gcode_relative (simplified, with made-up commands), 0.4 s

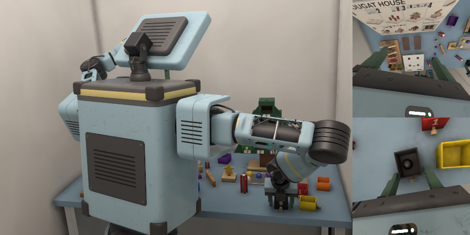R 301 -365 25, 40 13 -91, 31 -95 0, 62. L 480 296 414, 0 0 -100, 0 -100 0, 110. Base. Camera -937 -794 765, 78 55 -28, 55 -83 -8

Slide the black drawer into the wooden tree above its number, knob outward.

T1 G91 G1 X0.0 Y0.0 Z0.0 A0.0 B0.0 C0.0 S52.1
T2 G91 G1 X0.0 Y0.0 Z1.1
